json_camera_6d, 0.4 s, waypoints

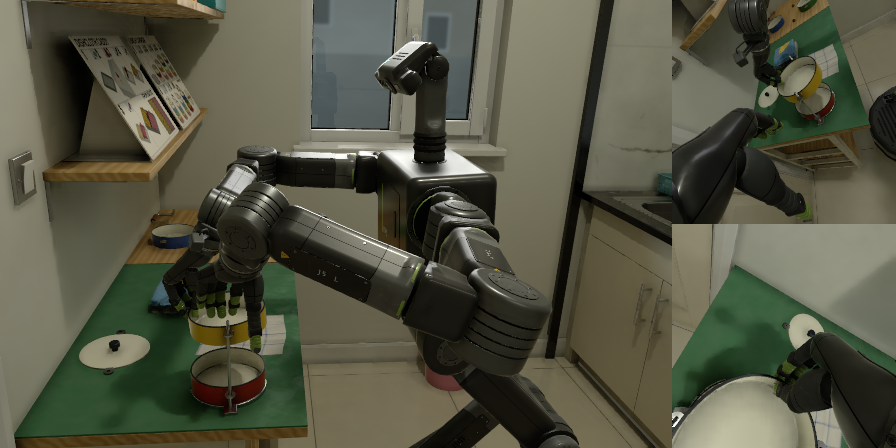R -291 178 1157, 18 95 27, -98 14 16, 0, tips 14 41 124, 21 52 125, 4 52 125, -13 48 122, -28 50 110. L -139 149 842, -3 95 31, 47 29 -83, 96, tips 15 12 123, 21 -106 124, 4 -106 125, -13 -107 122, -28 -104 102. Base. Camera 700, 3 -95 -31
{"right": {"position": [-0.291, 0.178, 1.157], "rotation": [-0.117, 0.294, -0.949, -0.977, 0.136, 0.162], "gripper": 0.000, "thumb": [0.014, 0.041, 0.124], "index": [0.021, 0.052, 0.125], "middle": [0.004, 0.052, 0.125], "ring": [-0.013, 0.048, 0.122], "little": [-0.028, 0.050, 0.110]}, "left": {"position": [-0.139, 0.149, 0.842], "rotation": [0.880, -0.125, 0.457, 0.473, 0.289, -0.832], "gripper": 0.096, "thumb": [0.015, 0.012, 0.123], "index": [0.021, -0.106, 0.124], "middle": [0.004, -0.106, 0.125], "ring": [-0.013, -0.107, 0.122], "little": [-0.028, -0.104, 0.102]}, "base": [0.000, 0.000, 0.000]}

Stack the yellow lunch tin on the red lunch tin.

{"right": {"position": [-0.293, 0.205, 1.166], "rotation": [-0.117, 0.292, -0.949, -0.977, 0.135, 0.162], "gripper": 0.000, "thumb": [0.018, 0.079, 0.102], "index": [0.018, 0.023, 0.107], "middle": [0.005, 0.045, 0.121], "ring": [-0.012, 0.045, 0.120], "little": [-0.028, 0.050, 0.110]}, "left": {"position": [-0.139, 0.149, 0.841], "rotation": [0.881, -0.125, 0.457, 0.473, 0.288, -0.832], "gripper": 0.096, "thumb": [0.015, 0.012, 0.123], "index": [0.021, -0.106, 0.124], "middle": [0.004, -0.106, 0.125], "ring": [-0.013, -0.107, 0.122], "little": [-0.028, -0.104, 0.102]}, "base": [0.000, 0.000, 0.000]}
